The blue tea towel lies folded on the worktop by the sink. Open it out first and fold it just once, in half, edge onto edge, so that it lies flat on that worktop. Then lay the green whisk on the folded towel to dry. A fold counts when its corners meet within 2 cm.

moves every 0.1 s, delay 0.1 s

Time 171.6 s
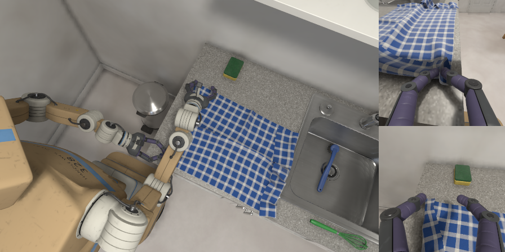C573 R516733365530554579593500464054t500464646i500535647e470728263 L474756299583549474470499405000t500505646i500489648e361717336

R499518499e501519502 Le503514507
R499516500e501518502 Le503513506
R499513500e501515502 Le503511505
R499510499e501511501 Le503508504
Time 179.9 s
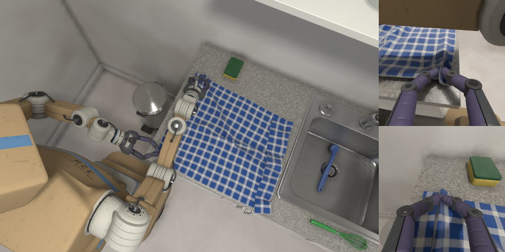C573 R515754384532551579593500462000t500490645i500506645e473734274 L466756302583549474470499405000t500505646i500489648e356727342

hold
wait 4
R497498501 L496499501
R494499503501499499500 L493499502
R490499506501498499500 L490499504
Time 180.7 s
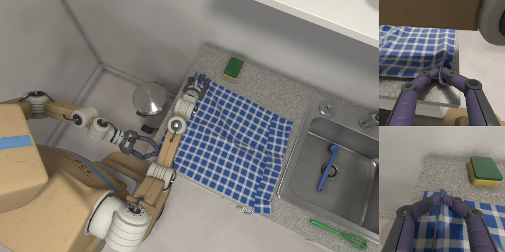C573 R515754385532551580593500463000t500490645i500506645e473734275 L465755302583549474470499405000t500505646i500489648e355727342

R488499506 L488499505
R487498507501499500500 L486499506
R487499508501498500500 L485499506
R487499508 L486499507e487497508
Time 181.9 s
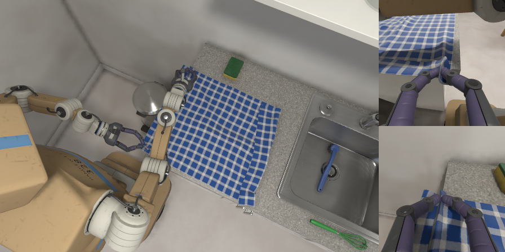C573 R501755395527548583595500469000t500490645i500506645e468731280 L450756310583549474470499405000t500505646i500489648e339726347

R488499507 L487499506
R488499507501498499500 L488500506
R488498507 L487501505
R490498506 L489500504
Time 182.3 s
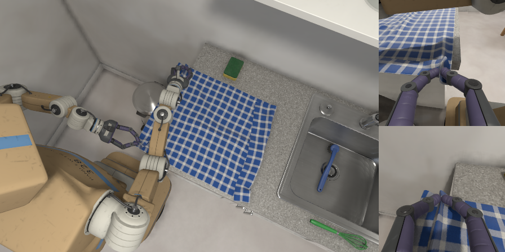C573 R495755399525547584596499472000t500490645i500506645e467730283 L444757313583549474470499405000t500505646i500489648e332725349

R492498504500499500500 L493500503t500490495
L496500501
hold
hold
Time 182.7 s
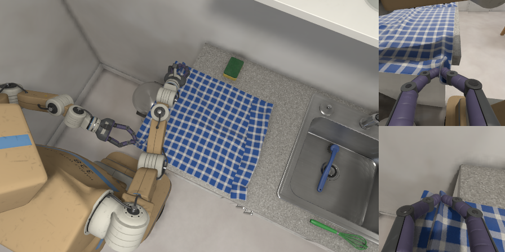C573 R493755400525547585596499473000t500491645i500506645e466729284 L442757314583549474470499405000t500505646i500489648e330725349

R500498499
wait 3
L501499498
Le503497503
hold
hold
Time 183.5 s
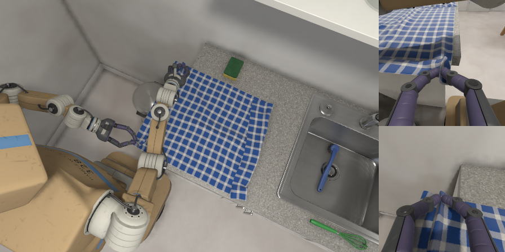C573 R493755400524547585596499473000t500491645i500506645e466729284 L443757314583549474470499405000t500505646i500489648e330725349

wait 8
Rt500505498i500491496 Lt500491496i500516493
Rt500498500i500500499 Lt500501498i500507496
Rt500489501i500512501 Lt500514499i500493498
Rt500485501i500517501 Lt500519500i500486499
Rt500487501i500516502 Lt500518500i500484500
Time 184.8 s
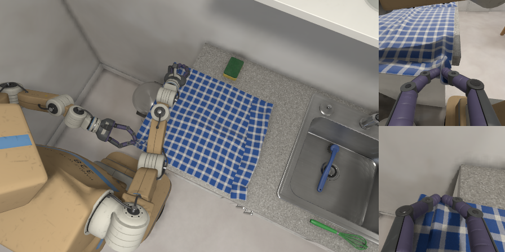C573 R493755400525547585596499473004t500488645i500508645e466729284 L443757314583549474470499405002t500509646i500490646e330724350

Lt500509500i500490500
hold
Ri500502500 Li500499500
Rt500491500i500510500 Lt500510500i500490500
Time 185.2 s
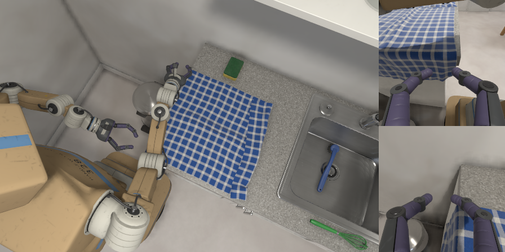C573 R493755400525547585596499473032t500475646i500524647e466729284 L443757314583549474470499405034t500526646i500475646e330724350

Rt500487500i500514500 Lt500513500i500487500
hold
hold
Lt500501500
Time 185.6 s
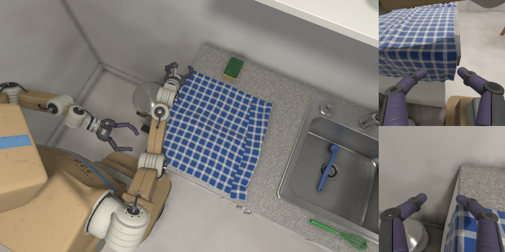C573 R493755400525547585596499473057t500463646i500536647e466729284 L443757314583549474470499405057t500538646i500464646e330724350

hold
R500497498 L498498499t500501500i500499500
R500491498 L495495501
R500485496 L490491503t500502500i500497500
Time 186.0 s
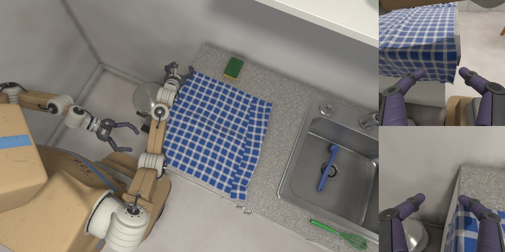C573 R493755400525547585596499473059t500462646i500537647e466729284 L442757314583549474470499405059t500538646i500463646e330724350

R499478494 L484486506
R500476491t500501500i500499500 L480483507t500502500i500497500
R501477490500501500500 L480483506
R504478488499503501500t500502500i500497500 L481482506
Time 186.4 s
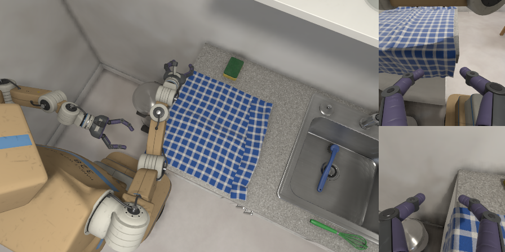C573 R493747398524547585596499473059t500462646i500537647e466730283 L436752317583549474470499404063t500540646i500460646e324721352

R508480485499504501500t500505500i500492499 L482481506
R511482481499504501500t500501500i500498500 L482481506
R513484477499503501500 L483480505
R514485477499503501500t500499500 L485481504
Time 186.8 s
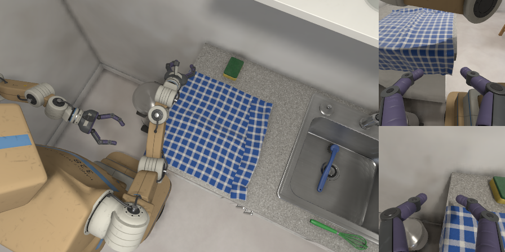C573 R496740393528549583595500468050t500466646i500532646e467731280 L428745320583549474470500404065t500541646i500459646e317715355

R513489480499503500500 L489485503
R510493485e509502494 L492489502
R505496492
hold
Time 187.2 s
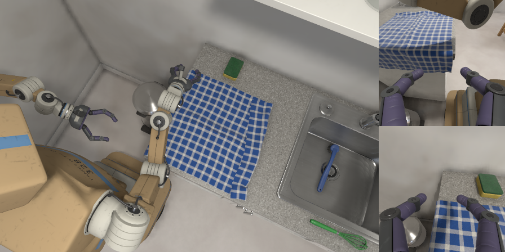C573 R501735384530550581594500465053t500465646i500534647e470733276 L423739322583549474470499405065t500541646i500459646e312710357

hold
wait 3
R501499497
R502499497
hold
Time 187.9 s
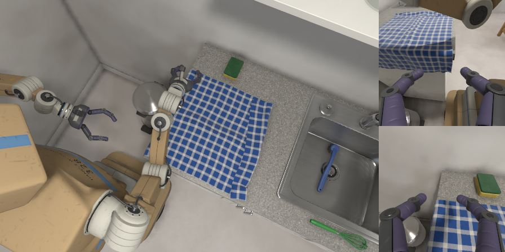C573 R501735384530550581594500465053t500465646i500534647e470733276 L423739322583549474470499405065t500541646i500459646e312710357

hold
hold
R505499492499503500500
R511499485499506501500i500499500
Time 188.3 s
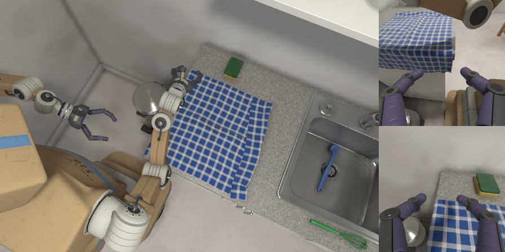C573 R502735384531550581594500465053t500465646i500534647e470734276 L423739322583549474470499405065t500541646i500459646e312710357

R519499476499509501500t500501500
R523500470499511502500
R526500468498512502500t500504500i500494499
R527500468498513501500t500501500i500499500
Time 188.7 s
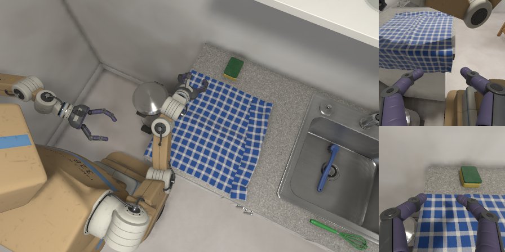C573 R511736372541552575587502451050t500466646i500532647e475735271 L423739322583549474470499405065t500541646i500459646e312710357

R527500468498513501500 L500498499
R526500469498513502500t500500501e533493492
R525500469498513502500t500501500
R525500469497513501500i500498500
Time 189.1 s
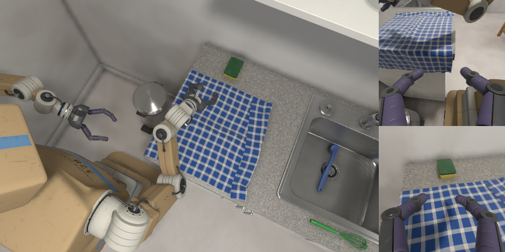C573 R522736359553555565577502436049t500467646i500532647e488734266 L423739322583549474470499405065t500541646i500459646e312710357

R525500470497513501500i500499500
R525500471498513502500e545471497
R524501472498513502500e548465494
R525501472497513502500t500501500e544462492
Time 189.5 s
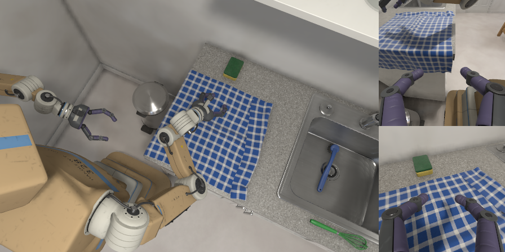C573 R532737347562557554565502424047t500468646i500531647e507723263 L423738322583549474470499405065t500541646i500459646e312710357

R525502471497513502500
R524502470497513502500i500498500e525477485
R523502470498513502500i500499500
R523503471498513502500e511492482
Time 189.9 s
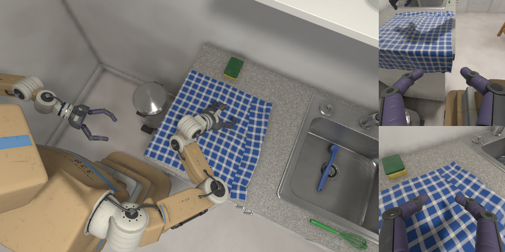C573 R542739337569560541551500414046t500468646i500531647e517713259 L423739322583549474470499405065t500541646i500459646e312710357

R522504471498513502500
R524505470498513502500
R525507470499513502500
R526510469499514502500e498508485
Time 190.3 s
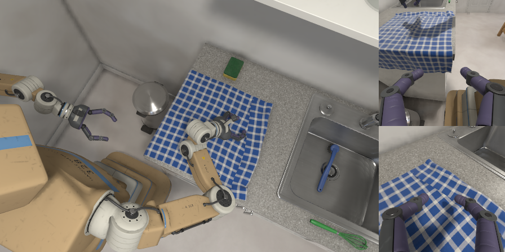C573 R554742323573563525532500405045t500468646i500530647e521710251 L423738322583549474470499405065t500541646i500459646e312710357

R526514469499514501500
R525517470499514501500
R517519479500513501500
R511522487500512501500
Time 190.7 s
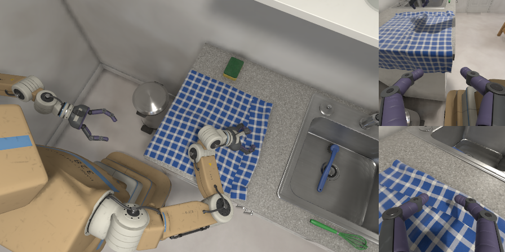C573 R563748312575565511515499401045t500469646i500530647e520713246 L423738321583549474470499405065t500541646i500459646e312710357

R504521494500507500500
R500520497
R499511498
hold
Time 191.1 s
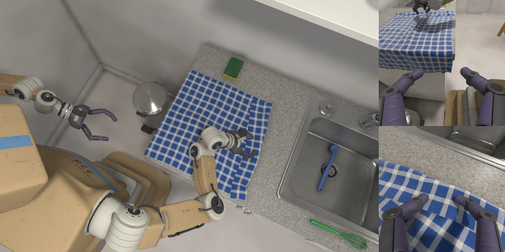C573 R565757310575566505507500400045t500469646i500530647e515719248 L423739322583549474470499405065t500541646i500459646e312710357

hold
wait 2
R498498500
R497497500
R497497500
